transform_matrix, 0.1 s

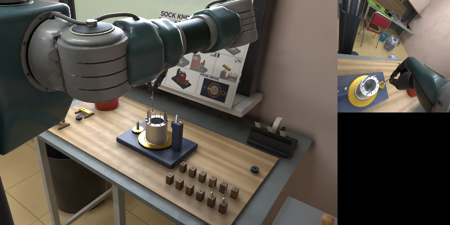R 533 -1 225, -7 10 -99, -65 75 12, 0, tips 15 42 124, 16 54 125, 7 45 63, -10 43 56, -22 41 51. Base. Camera -275 -455 636, 79 38 -48, 45 -89 4
matrix: -0.753 -0.654 -0.075 0.533 -0.658 0.746 0.099 -0.001 -0.009 0.124 -0.992 0.225; gripper: 0.000; thumb: 0.015 0.042 0.124; index: 0.016 0.054 0.125; middle: 0.007 0.045 0.063; ring: -0.010 0.043 0.056; little: -0.022 0.041 0.051
base: 0.000 0.000 0.000

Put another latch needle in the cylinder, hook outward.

matrix: -0.752 -0.655 -0.074 0.533 -0.659 0.746 0.099 -0.001 -0.010 0.123 -0.992 0.210; thumb: 0.016 0.054 0.120; index: 0.019 0.042 0.121; middle: 0.007 0.045 0.064; little: -0.021 0.041 0.051
